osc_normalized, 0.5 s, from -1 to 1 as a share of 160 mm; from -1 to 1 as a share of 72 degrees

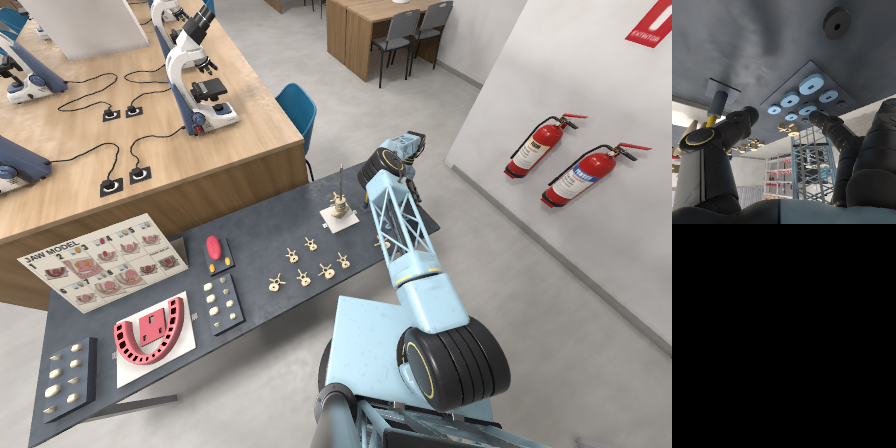R 803 33 96, -49 11 -86, -27 -96 2, 69, tips 0 -47 176, 30 123 158, 0 45 178, -30 117 163. Camera 10 215 999, 54 9 -84, 16 -99 0

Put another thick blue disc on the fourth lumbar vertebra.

[-0.100, -0.248, -0.132, 0.002, 0.014, -0.104, 0.09, 0.000, 0.000, 0.000, 0.000, 0.000, 0.000, 0.000, 0.000, 0.000, 0.000, -0.002, 0.006]
